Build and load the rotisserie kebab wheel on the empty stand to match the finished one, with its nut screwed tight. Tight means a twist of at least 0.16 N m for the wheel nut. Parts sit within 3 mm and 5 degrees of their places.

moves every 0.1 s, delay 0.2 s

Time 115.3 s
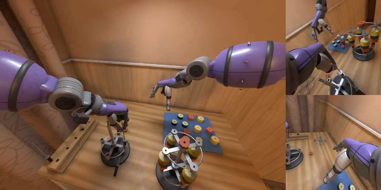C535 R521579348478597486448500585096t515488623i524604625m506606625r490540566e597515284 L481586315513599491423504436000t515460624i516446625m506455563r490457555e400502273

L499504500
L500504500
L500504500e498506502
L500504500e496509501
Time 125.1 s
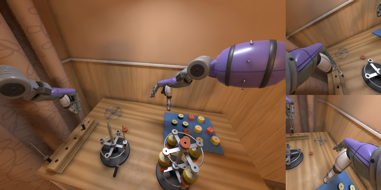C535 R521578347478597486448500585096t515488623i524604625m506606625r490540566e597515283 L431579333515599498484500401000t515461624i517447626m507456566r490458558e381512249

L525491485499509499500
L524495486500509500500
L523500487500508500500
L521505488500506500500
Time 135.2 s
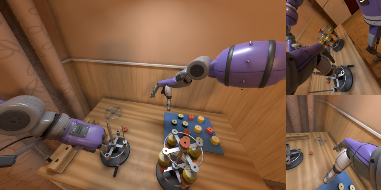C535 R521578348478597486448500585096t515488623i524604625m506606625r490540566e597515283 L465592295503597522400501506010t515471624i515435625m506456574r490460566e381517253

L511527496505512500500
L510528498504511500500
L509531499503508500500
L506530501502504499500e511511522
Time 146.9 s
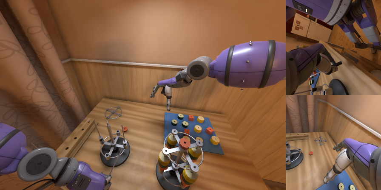C535 R521579348478597486448500585096t515488623i524604625m506606625r490540566e597515283 L467618282526587543415499553001t516465624i516444625m506455563r490457556e384523263

L499494503510498494500
L499493504510498494500
L498492505510498494500
L498491507510497494500
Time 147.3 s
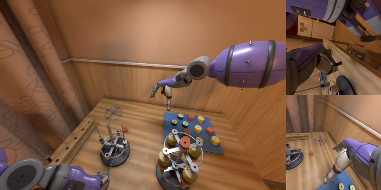C535 R521579348478597486448500585096t515488623i524604625m506606625r490540566e597515283 L467615283532576557414499550001t516465624i516444625m506455563r490457556e378530249

L498491508510497494500
L498490509510498495500e497520469
L498490510511498495500e499514476
L497490510511497495500t501485495i502512496e500513478
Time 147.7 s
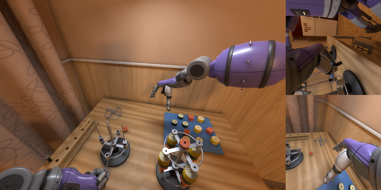C535 R521579348478597486448500585096t515488623i524604625m506606625r490540566e597515283 L466610287536563569412500547001t516465624i516444625m506455563r490457556e374540233

L497491510511497495500
L498491509510498495500
L498491510510498494500
L497494510510497494500i502514495
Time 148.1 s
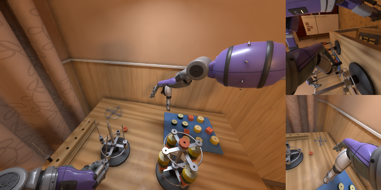C535 R521579348478597486448500585096t515488623i524604625m506606625r490540566e597515284 L465606292538548579410499544000t515464624i516443626m506455563r490457556e375549224

L497498511510497495500
L498501511508498495500
L499503511507498495500
L499504510506498496500
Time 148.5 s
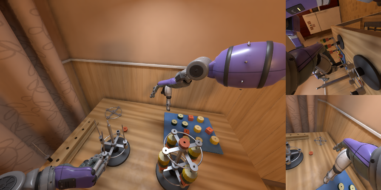C535 R521579348478597486448500585096t515488623i524604625m506606625r490540566e597515284 L464603297538533586408500540000t515464624i516443626m506455562r490457556e379563213

L499505509504499497500
L499503506503500498500
L500502504502499499500
hold
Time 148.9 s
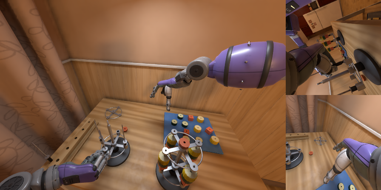C535 R521579348478597486448500585096t515488623i524604625m506606625r490540566e597515284 L464605302538524589408503538000t515464624i516443626m506455562r490457556e384572210

hold
hold
L499502500
L498503500501500499500
L498504499
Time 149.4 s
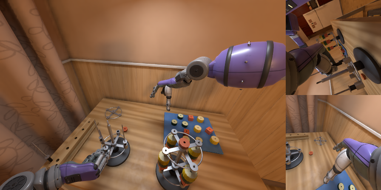C535 R521579348478597486448500585096t515488623i524604625m506606625r490540566e597515284 L464605302537523590407503538000t515464624i516443626m506455562r490457556e385573210

L498503499
hold
hold
L500501500
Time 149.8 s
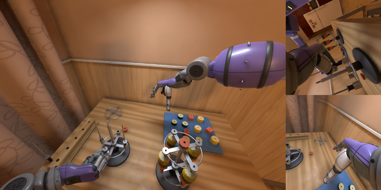C535 R521579348478597486448500585096t515488623i524604625m506606625r490540566e597515284 L463606302538521590407503538000t515464624i516443626m506455562r490457556e386575208

hold
hold
L501501500
L501502500
hold
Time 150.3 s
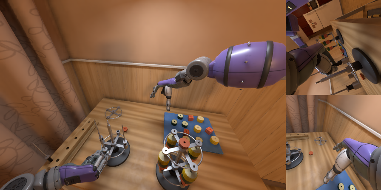C535 R521579348478597486448500585096t515488623i524604625m506606625r490540566e597515284 L463607302538521590407503538000t515464624i516443626m506455562r490457556e386575208

hold
hold
L500501499
hold
L501501500
